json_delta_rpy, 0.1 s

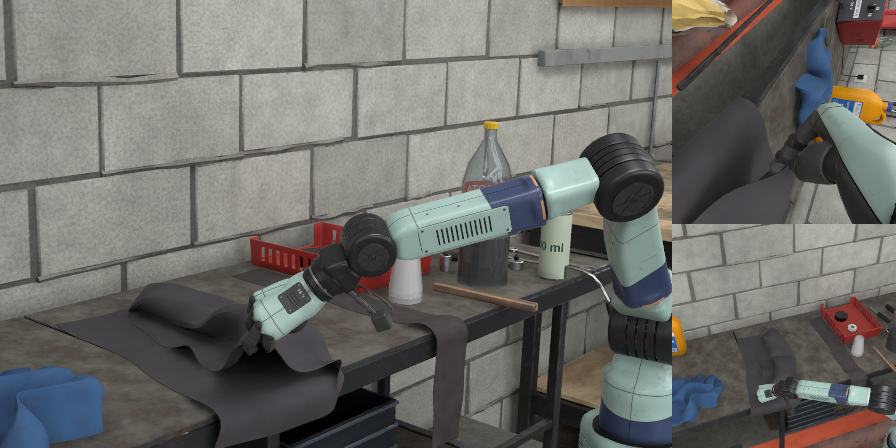R 685 153 994, 36 -61 -71, 76 63 -15, 0, tips -2 53 119, 20 36 120, 8 55 128, -10 43 56, -22 42 51. Camera 687 1647 1524, -7 -97 -22, -100 7 2

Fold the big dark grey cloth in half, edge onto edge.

{"arm": {"position": {"x": -5.8, "y": 2.1, "z": 15.0}, "rotation": {"roll": 0.4, "pitch": -0.3, "yaw": 0.0}}}
